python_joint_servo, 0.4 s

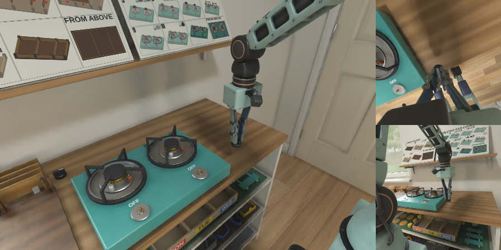R joints 3 13 -5 114 1 53 3, 439 -55 885, 0 0 -100, -21 -98 0, 11. Torso joints 231. Base. Camera 101 426 1291, 66 -53 -53, -64 -77 -2
arm.servo_j([0.055, 0.226, -0.088, 1.995, 0.024, 0.922, 0.052])
arm.gripper.move(0.011)
torso.move(0.231)
base.move(0.000, 0.000, 0.000)

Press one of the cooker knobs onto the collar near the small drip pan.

arm.servo_j([-0.095, 0.193, 0.007, 2.000, 0.001, 0.952, 0.186])
arm.gripper.move(0.000)
